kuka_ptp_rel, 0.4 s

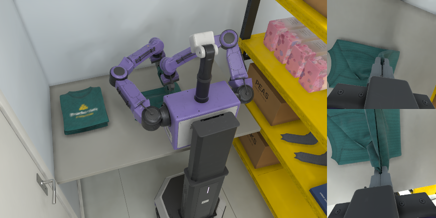R joints 133 6 69 109 -33 -87 113, 365 33 244, 13 -13 -98, 1 -99 13, 5. L joints 106 24 80 84 -60 -87 88, 594 38 244, 28 -13 -95, 2 -99 14, 7. Torso joints 759. Base. Camera -773 480 1423, 63 -22 -75, -33 -94 0

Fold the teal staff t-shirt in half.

R: PTP_REL {A1 2.83, A2 4.40, A3 -1.79, A4 5.89, A5 0.17, A6 1.79, A7 3.17}
R: GRIP(6.5)
L: PTP_REL {A1 -0.74, A2 -6.33, A3 1.29, A4 -3.35, A5 0.59, A6 -0.56, A7 -0.95}
L: GRIP(6.0)
SET_base({forward 10.0, left 0.4, turn_left 4.23})
